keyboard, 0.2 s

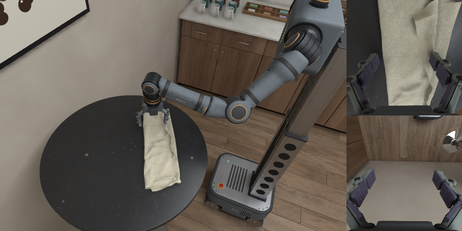R 370 491 1387, 0 100 0, -38 0 -93, 106. L -46 808 714, 0 100 5, 99 -1 16, 96. Camera 1908, 4 73 69, 100 -5 0

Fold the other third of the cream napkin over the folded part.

L> d4 r8 s10 e1 l1 x38
